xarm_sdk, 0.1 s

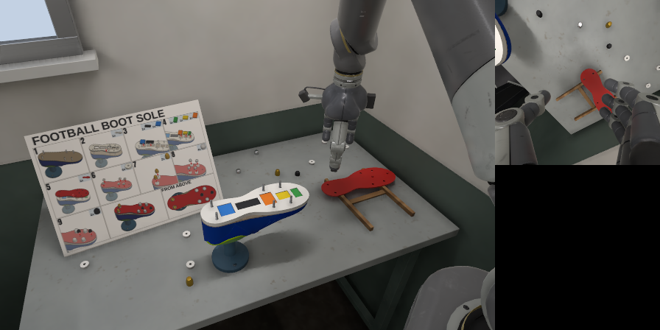R 430 -425 191, 1 -4 -100, 35 -94 4, 95, tips 0 -62 176, 30 56 178, 0 56 178, -30 56 178. Base. Camera 190 271 656, 48 -65 -59, -81 -59 -2
arm.set_servo_cartesian([430.5, -424.9, 191.2, 177.6, 0.6, 20.6])
arm.set_gripper_position(528)
arm.move_thumb(0.0, -62.0, 175.7)
arm.move_index(30.3, 55.9, 178.0)
arm.move_middle(0.0, 55.9, 177.9)
arm.move_ring(-30.3, 56.1, 178.1)
base.move(0.0, 0.0, 0.0)

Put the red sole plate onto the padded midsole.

arm.set_servo_cartesian([423.9, -464.0, 155.9, 178.0, 0.2, 32.8])
arm.set_gripper_position(474)
arm.move_thumb(0.0, -56.5, 176.2)
arm.move_index(30.3, 52.2, 178.0)
arm.move_middle(0.0, 52.0, 178.0)
arm.move_ring(-30.3, 52.3, 178.1)
base.move(0.2, 0.0, 0.0)
